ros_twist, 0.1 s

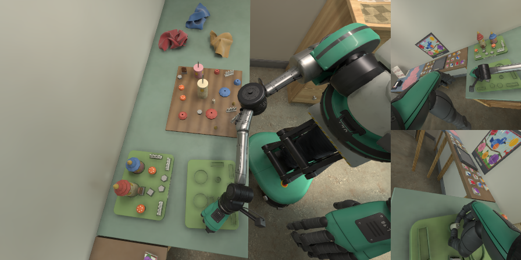R 632 99 28, 2 -2 -100, 92 39 1, 5, tips 19 32 107, 18 59 108, 6 45 62, -10 43 56, -22 42 51. L 438 153 361, 0 0 -100, -100 0 0, 96, tips 15 12 123, 21 -106 124, 4 -106 125, -13 -107 122, -28 -104 102. Base. Camera 655 30 797, -12 -37 -92, -92 39 -3

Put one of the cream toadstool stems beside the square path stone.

right_twist: {linear: {x: 0.000, y: 0.000, z: 0.000}, angular: {x: 0.00, y: 0.00, z: 0.00}}
right_gripper: {position: 0.006}
right_thumb: {thumb_x: -0.010, thumb_y: -0.010, thumb_z: 0.000}
right_index: {index_x: 0.000, index_y: 0.020, index_z: 0.000}
right_middle: {middle_x: 0.000, middle_y: 0.000, middle_z: 0.000}
right_ring: {ring_x: 0.000, ring_y: 0.000, ring_z: 0.000}
right_little: {little_x: 0.000, little_y: 0.000, little_z: 0.000}
left_twist: {linear: {x: 0.000, y: 0.000, z: 0.000}, angular: {x: 0.00, y: 0.00, z: 0.00}}
left_gripper: {position: 0.096}
left_thumb: {thumb_x: 0.000, thumb_y: 0.000, thumb_z: 0.000}
left_index: {index_x: 0.000, index_y: 0.000, index_z: 0.000}
left_middle: {middle_x: 0.000, middle_y: 0.000, middle_z: 0.000}
left_ring: {ring_x: 0.000, ring_y: 0.000, ring_z: 0.000}
left_little: {little_x: 0.000, little_y: 0.000, little_z: 0.000}
cmd_vel: {linear: {x: 0.000, y: 0.000}, angular: {z: 0.00}}
